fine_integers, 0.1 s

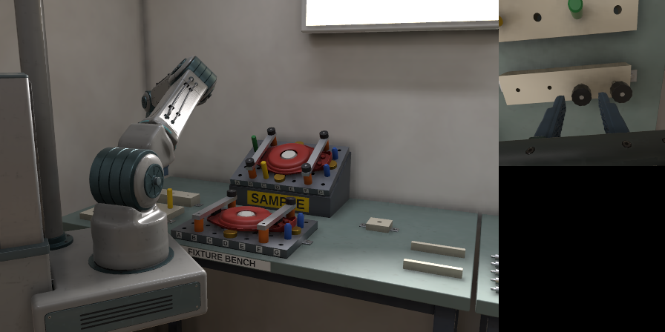R 289 597 97, 0 0 -100, -62 79 0, 42. Base. Camera -141 -925 455, 44 87 -22, 89 -45 0
28946,59690,9686,10296,-29672,-24,4154,0,0,0

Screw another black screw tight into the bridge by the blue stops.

28903,59671,9613,10352,-29644,24,4154,-18,7,-1
